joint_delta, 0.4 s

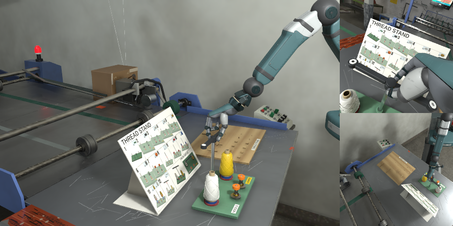R joints 8 25 119 -7 37, 623 -48 229, 25 33 -91, 80 -60 0, 7, tips 15 32 124, 15 63 125, 7 44 65. Torso joints 803. Base. Camera 1010 1162 757, -17 -93 -32, -98 18 -2

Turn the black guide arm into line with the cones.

R500500500500500505t500496500i500505500m500500500
